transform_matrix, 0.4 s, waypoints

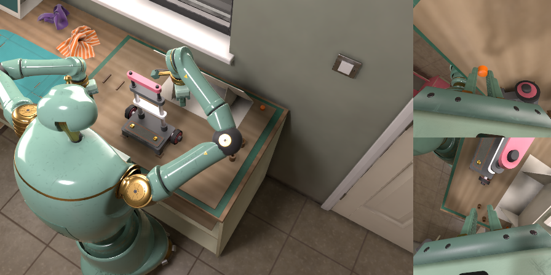R 442 -160 1144, -3 1 -100, 76 65 -1, 24. L 345 274 876, -22 -27 -94, 78 -63 0, 21. Base. Camera -167 -631 2248, 41 25 -88, 52 -85 0
right matrix: -0.648 0.761 -0.026 0.442 0.761 0.648 0.010 -0.160 0.024 -0.013 -1.000 1.144; gripper: 0.024
left matrix: 0.587 0.780 -0.216 0.345 0.732 -0.625 -0.271 0.274 -0.347 0.001 -0.938 0.876; gripper: 0.021
base: 0.000 0.000 0.000

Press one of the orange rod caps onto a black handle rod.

right matrix: -0.648 0.761 -0.026 0.442 0.761 0.648 0.010 -0.160 0.025 -0.013 -1.000 1.144
left matrix: 0.285 0.957 -0.051 0.396 0.892 -0.284 -0.352 0.203 -0.351 0.055 -0.935 1.003; gripper: 0.000
